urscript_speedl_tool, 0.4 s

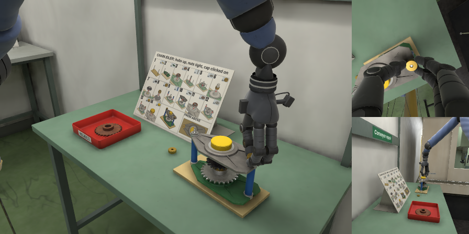R 196 408 621, 0 100 0, 18 0 -98, 18, tips 0 -21 176, 15 19 177, -15 20 177. Base. Camera 562, 0 44 90, 100 0 0

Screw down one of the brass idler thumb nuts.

speedl(in_tool([0.003, 0.004, 0.001, 0.00, -0.01, 1.94]), a=5)
rq_move(251)
set_thumb([0.000, 0.003, -0.002])
set_index([0.000, -0.002, -0.001])
set_middle([0.000, -0.003, 0.000])
set_base([0.000, 0.000, 0.000])
